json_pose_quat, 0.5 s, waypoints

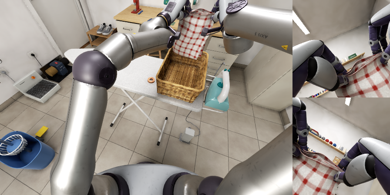R 657 -304 1239, 84 -10 -53, 52 -11 85, 1, tips 17 41 138, 23 59 139, 5 57 140, -12 53 134. L 694 -196 1241, 67 -64 -39, -32 23 -92, 0, tips 16 -39 138, 23 -55 138, 6 -56 139, -12 -53 134. Camera 44 -1 1436, 61 0 -79, -1 -100 0
{"right": {"position": [0.657, -0.304, 1.239], "rotation": [0.357, 0.666, 0.565, 0.331], "gripper": 0.001, "thumb": [0.017, 0.041, 0.138], "index": [0.023, 0.059, 0.139], "middle": [0.005, 0.057, 0.140], "ring": [-0.012, 0.053, 0.134]}, "left": {"position": [0.694, -0.196, 1.241], "rotation": [0.202, -0.350, 0.757, -0.513], "gripper": 0.000, "thumb": [0.016, -0.039, 0.138], "index": [0.023, -0.055, 0.138], "middle": [0.006, -0.056, 0.139], "ring": [-0.012, -0.053, 0.134]}}

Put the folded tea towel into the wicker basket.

{"right": {"position": [0.701, -0.321, 1.140], "rotation": [0.303, 0.692, 0.585, 0.295], "gripper": 0.000, "thumb": [0.023, 0.086, 0.114], "index": [0.021, 0.033, 0.126], "middle": [0.005, 0.040, 0.130]}, "left": {"position": [0.738, -0.214, 1.140], "rotation": [0.189, -0.375, 0.778, -0.468], "thumb": [0.022, -0.084, 0.115], "index": [0.021, -0.029, 0.125], "middle": [0.005, -0.040, 0.131], "ring": [-0.011, -0.053, 0.133]}}
